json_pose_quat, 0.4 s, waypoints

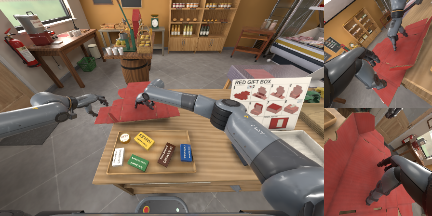R 655 123 846, 17 -6 -98, 24 97 -2, 71, tips 17 -13 122, 29 105 124, 6 44 75, -13 40 67. L 550 347 935, 23 -10 -97, -86 45 -25, 60, tips 17 -9 124, 27 -85 125, 6 -85 125, -16 -85 121. Base. Head 0 46. Camera 130 0 1376, 70 0 -72, 0 -100 0
{"right": {"position": [0.655, 0.123, 0.846], "rotation": [0.088, 0.122, 0.988, -0.019], "gripper": 0.071, "thumb": [0.017, -0.013, 0.122], "index": [0.029, 0.105, 0.124], "middle": [0.006, 0.044, 0.075], "ring": [-0.013, 0.040, 0.067]}, "left": {"position": [0.550, 0.347, 0.935], "rotation": [0.073, -0.514, 0.849, -0.101], "gripper": 0.060, "thumb": [0.017, -0.009, 0.124], "index": [0.027, -0.085, 0.125], "middle": [0.006, -0.085, 0.125], "ring": [-0.016, -0.085, 0.121]}, "base": [0.000, 0.000, 0.000], "head": [-0.001, 0.801]}

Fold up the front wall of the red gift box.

{"right": {"position": [0.659, 0.123, 0.843], "rotation": [0.109, 0.097, 0.989, -0.013], "thumb": [0.017, -0.012, 0.122], "index": [0.030, 0.105, 0.124]}, "left": {"position": [0.533, 0.343, 0.928], "rotation": [0.094, -0.575, 0.804, -0.113], "thumb": [0.017, -0.008, 0.124], "middle": [0.006, -0.086, 0.125]}}
